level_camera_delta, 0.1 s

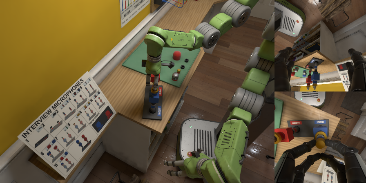R 75 698 658, 0 100 0, -11 0 -99, 16, tips 18 -15 146, 18 17 146, -18 5 145, -18 -5 145. L 192 767 295, -18 87 47, -94 0 -35, 126, tips 18 74 147, 18 -74 147, -18 -74 147, -18 74 147. Base. Camera 946, 0 76 65, 100 0 0

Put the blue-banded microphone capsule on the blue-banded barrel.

R500501500500500500485t500520491i500473487m500474484r500526484 L500500500 B500500500
